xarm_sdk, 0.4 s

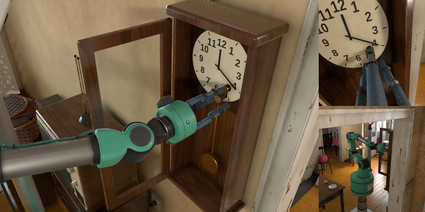R 501 -45 1606, 100 0 0, 0 -87 49, 40. Camera -81 -500 2089, 51 64 -58, 78 -63 -1
arm.set_servo_cartesian([501.1, -45.2, 1606.0, 90.1, -60.7, 90.1])
arm.set_gripper_position(268)

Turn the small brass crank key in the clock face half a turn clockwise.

arm.set_servo_cartesian([501.0, -45.2, 1606.3, 90.1, -60.7, 90.1])
arm.set_gripper_position(3)
